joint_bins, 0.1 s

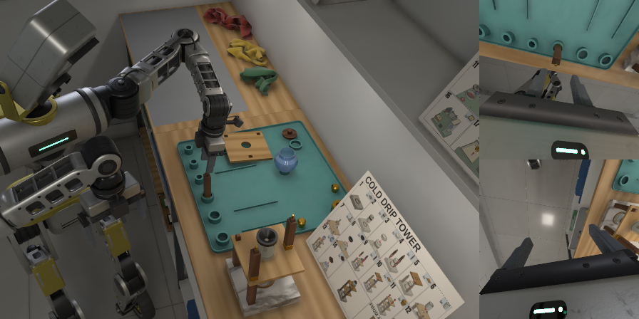R joints 105 11 -75 86 -76 108 -100, 403 4 361, 0 0 -100, 0 100 0, 110. L joints 83 115 -87 137 97 -85 -90, 209 385 178, -4 -13 -99, 93 -36 0, 46. Torso joints 441. Base. Camera 1059 -234 1205, -54 48 -69, 63 77 4

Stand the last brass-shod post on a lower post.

128 128 128 128 128 128 128 255 127 129 127 128 127 129 127 107 128 128 128 128
